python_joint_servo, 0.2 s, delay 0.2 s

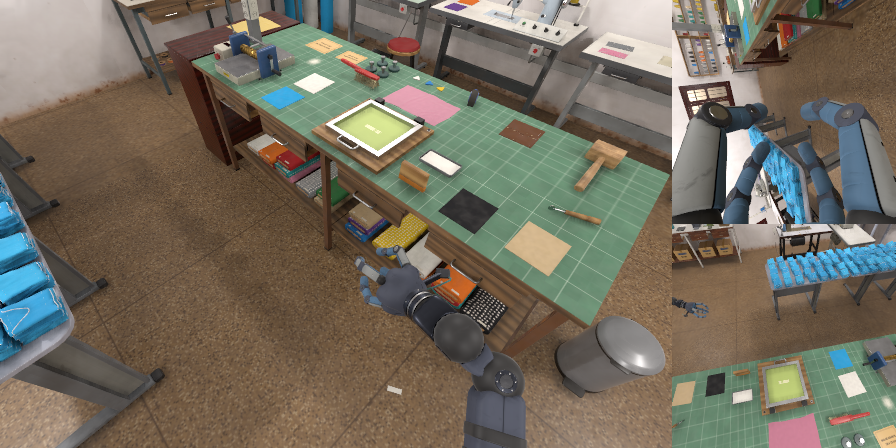R joints 60 21 92 -57 -43 -112, 456 -364 1127, 85 -25 -47, -12 78 -62, 54, tips 0 -35 147, 35 0 146, 0 35 147, -35 0 147. Torso joints 561. Base. Head -44 51. Camera 255 -53 1725, 45 -44 -78, -70 -72 0
arm.servo_j([1.049, 0.371, 1.605, -0.992, -0.754, -1.960])
arm.gripper.move(0.054)
arm.move_thumb(0.000, -0.035, 0.147)
arm.move_index(0.035, 0.000, 0.146)
arm.move_middle(0.000, 0.035, 0.147)
arm.move_ring(-0.035, 0.000, 0.147)
torso.move(0.561)
base.move(0.000, 0.000, 0.000)
head.move(-0.770, 0.891)

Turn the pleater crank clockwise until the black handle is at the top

arm.servo_j([1.049, 0.371, 1.606, -0.992, -0.755, -1.959])
arm.gripper.move(0.055)
arm.move_index(0.036, 0.000, 0.146)
arm.move_middle(0.000, 0.036, 0.147)
base.move(0.035, -0.021, 0.000)
